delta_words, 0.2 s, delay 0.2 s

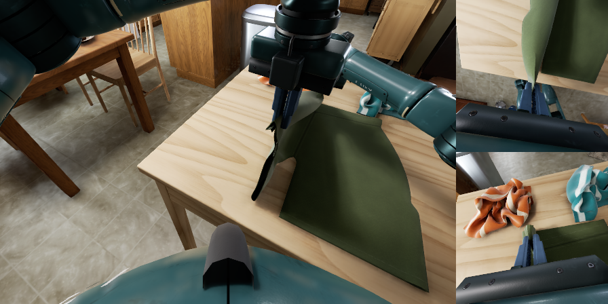R 291 367 607, 31 75 59, 88 -1 -47, 7. L 87 224 275, 0 100 0, 85 0 -53, 4. Base. Head 0 48. Camera 1261, 0 74 67, 100 0 0

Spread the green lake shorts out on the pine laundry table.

R right 0 tipaway 0 open 1 L right 0 close 3 B457434516 E500500
